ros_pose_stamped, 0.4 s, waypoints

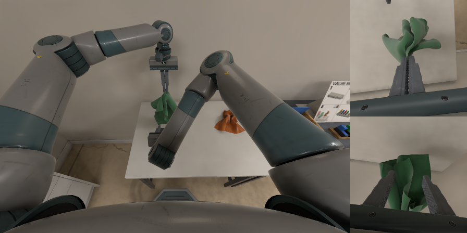R 469 48 186, 79 1 -61, -2 100 0, 60. L 640 52 304, -12 0 -99, -2 100 0, 3. Base. Head 0 52. Camera 132 1 720, 61 0 -79, 0 -100 0
right_pose: {position: {x: 0.4691, y: 0.0480, z: 0.1855}, orientation: {x: -0.006, y: 0.898, z: 0.004, w: 0.441}}
right_gripper: {position: 0.0605}
left_pose: {position: {x: 0.6403, y: 0.0518, z: 0.3044}, orientation: {x: 0.008, y: -0.998, z: -0.001, w: 0.062}}
left_gripper: {position: 0.0030}
base: {forward: 0.0000, left: 0.0000, turn_left: 0.000}
head: {pan: -0.001, tilt: 0.907}

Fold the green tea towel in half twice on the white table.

left_pose: {position: {x: 0.6403, y: 0.0519, z: 0.3044}, orientation: {x: 0.008, y: -0.998, z: -0.001, w: 0.062}}
left_gripper: {position: 0.0020}
base: {forward: 0.0001, left: 0.0000, turn_left: 0.000}
head: {pan: 0.000, tilt: 0.907}
